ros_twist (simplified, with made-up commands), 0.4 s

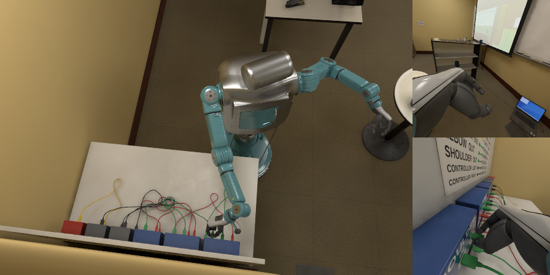R 672 -331 177, 52 -23 -82, -35 -94 4, 1, tips 14 36 123, 16 60 125, 7 45 62. L 297 606 234, 70 -32 -64, -42 -91 0, 17, tips 15 -25 124, 15 -70 126, 7 -43 74. Base. Camera 816 -314 1781, -38 2 -92, 15 99 -4

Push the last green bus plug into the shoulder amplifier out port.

right_twist: {linear: {x: 0.001, y: 0.002, z: -0.001}, angular: {x: 0.01, y: 0.01, z: 0.00}}
right_gripper: {position: 0.000}
right_thumb: {thumb_x: -0.007, thumb_y: 0.001, thumb_z: 0.001}
right_index: {index_x: 0.000, index_y: 0.000, index_z: 0.000}
right_middle: {middle_x: 0.000, middle_y: 0.000, middle_z: 0.000}
left_twist: {linear: {x: 0.000, y: 0.000, z: 0.000}, angular: {x: 0.00, y: 0.00, z: 0.00}}
left_gripper: {position: 0.017}
left_thumb: {thumb_x: 0.000, thumb_y: 0.000, thumb_z: 0.000}
left_index: {index_x: 0.000, index_y: 0.000, index_z: 0.000}
left_middle: {middle_x: 0.000, middle_y: 0.000, middle_z: 0.000}
cmd_vel: {linear: {x: 0.000, y: 0.000}, angular: {z: 0.000}}
